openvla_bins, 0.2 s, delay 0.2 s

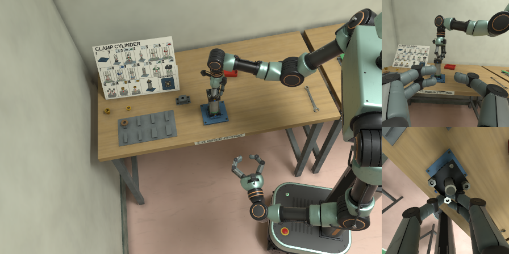R 129 -157 1616, 9 54 84, 46 -77 45, 2, tips 0 -10 145, 12 8 146, -12 11 146. L 222 118 1380, -17 -87 46, 98 -19 2, 29, tips 0 24 129, 12 -23 131, -12 -23 131. Base. Camera 2317, -9 -54 -84

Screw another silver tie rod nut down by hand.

128 127 128 135 168 192 0 128 128 128 128 128 128 128 128 128 128 128 128 128 128 128 59 128 128 128 128 128 128 128 128 128 128 128 128
